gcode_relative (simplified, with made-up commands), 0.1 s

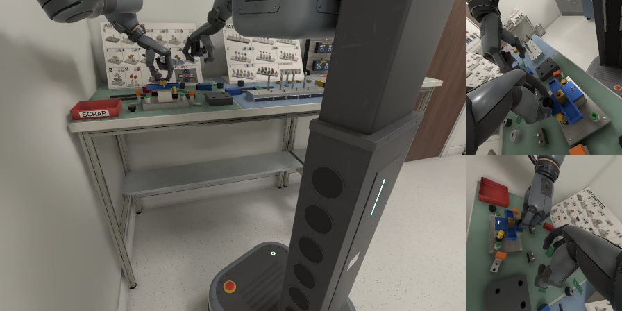R 511 -28 987, 1 1 -100, 89 46 1, 21, tips 17 21 108, 26 72 109, 6 44 75, -13 40 67. L 558 103 944, -1 0 -100, 42 91 0, 7, tips 15 -31 123, 25 -66 125, 6 -44 72, -13 -40 63. Base. Camera -278 454 1104, 68 -55 -48, -63 -78 1

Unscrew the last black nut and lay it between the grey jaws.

T1 G91 G1 X0.0 Y0.0 Z0.0 A0.0 B0.0 C0.0 S20.4
T2 G91 G1 X-0.1 Y1.1 Z0.0 A0.1 B0.0 C11.3 S0.0
